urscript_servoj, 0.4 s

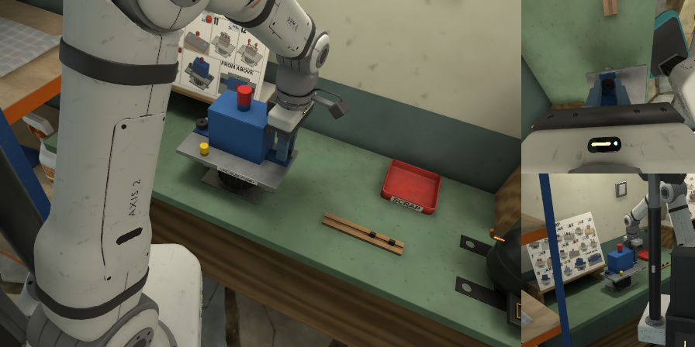R joints -53 16 113 0 51 -94, 338 363 131, 0 0 -100, -54 -84 0, 23. Torso joints 455. Base. Camera 206 -188 648, 11 68 -72, 99 -8 8
servoj([-0.9190, 0.2795, 1.9775, -0.0038, 0.8835, -1.6439])
rq_move(201)
set_torso([0.455])
set_base([0.000, 0.000, 0.0000])

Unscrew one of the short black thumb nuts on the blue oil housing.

servoj([-0.9183, 0.2792, 1.9754, -0.0013, 0.8851, -2.5703])
rq_move(213)
set_base([0.000, 0.000, 0.0001])
